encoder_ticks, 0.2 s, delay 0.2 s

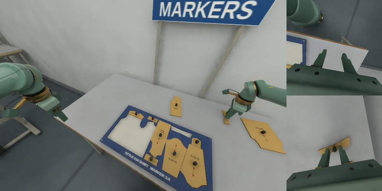R joints 93 61 -106 63 -107 83 -74, 528 -525 29, 0 0 -100, 78 -62 0, 28. L joints 76 75 -62 116 127 -119 53, 423 381 157, 0 0 -100, 44 90 0, 49. Torso joints 283. Base. Camera 171 0 523, 73 1 -68, 1 -100 0
3109,2740,847,2762,833,2988,1205,28,2916,2907,1337,3364,3499,690,2655,49,283,0,0,2048

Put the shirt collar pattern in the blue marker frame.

3092,2731,851,2747,840,2973,1206,28,2916,2906,1337,3364,3498,690,2655,49,283,0,0,2048
